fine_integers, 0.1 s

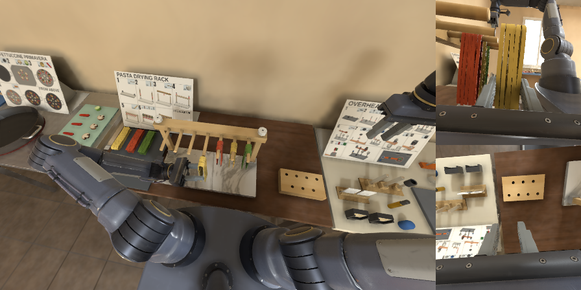R 386 -399 372, 0 0 -100, 0 100 0, 30. L 284 112 162, 0 -96 29, -100 0 0, 37. Base. Camera 42 11 732, 55 9 -83, 16 -99 0
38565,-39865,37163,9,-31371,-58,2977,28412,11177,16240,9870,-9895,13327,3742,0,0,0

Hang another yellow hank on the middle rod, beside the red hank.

38584,-39843,37163,10,-31372,-58,2977,29116,11060,16529,9711,-9707,13497,3251,1,8,3
